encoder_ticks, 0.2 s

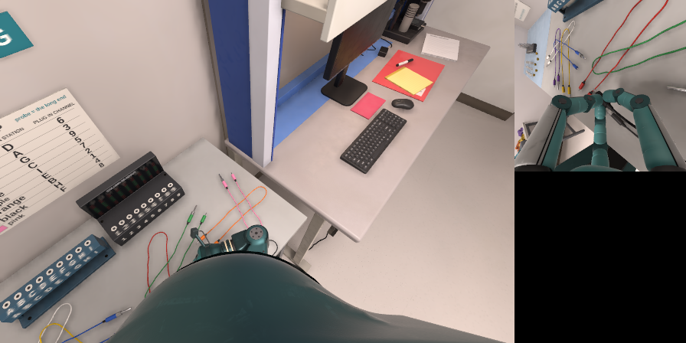R joints 14 -7 87 85 -113 78, 280 160 959, -13 75 -65, 12 -64 -76, 4, tips 0 -4 146, 12 7 151, -11 7 151. Torso joints 845. Base. Camera 100 -14 1728, 55 -11 -83, -20 -98 0
2204,1972,3033,3013,758,2941,4,0,-4,146,12,7,151,-11,7,151,845,0,0,2048

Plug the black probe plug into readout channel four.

2212,1975,3115,3062,755,3034,0,0,-4,146,-3,-2,142,4,-2,142,845,0,0,2048
